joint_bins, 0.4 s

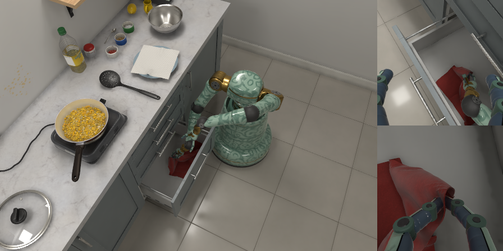R joints 33 26 -29 70 -15 -61 129, 480 -316 305, 41 -53 -75, -18 -85 50, 0, tips 0 -1 97, 0 5 99. L joints 144 -9 -122 78 -79 39 -36, 534 -170 685, 49 -34 -80, -57 -82 0, 83, tips 0 48 97, 0 -48 97. Torso joints 20. Camera 1258 266 2193, -47 -27 -84, -45 89 -3

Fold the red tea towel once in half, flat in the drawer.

125 133 117 140 170 146 96 0 128 128 128 128 128 128 128 128 128 128 128 128 128 255 128 128 128 128 128 128 128
